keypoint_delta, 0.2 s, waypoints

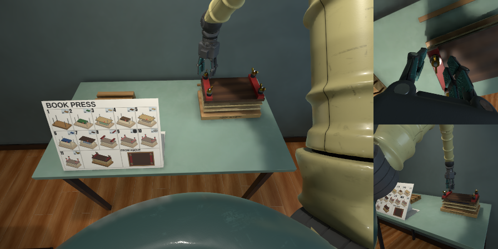R 98 536 759, 0 100 0, 84 0 -55, 50. Head -14 52. Camera 723, 0 78 62, 100 0 0

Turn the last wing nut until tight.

R499486500501500501501500501
